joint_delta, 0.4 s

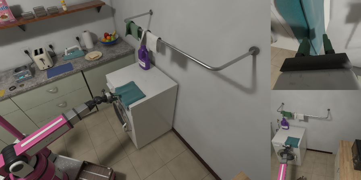R joints -59 92 63 74 -34 -24 -54, 414 701 881, 67 67 -31, 22 22 95, 41. Camera 915 -167 1860, -24 69 -68, 96 25 -9

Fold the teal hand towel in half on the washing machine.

R497461494494156592834500
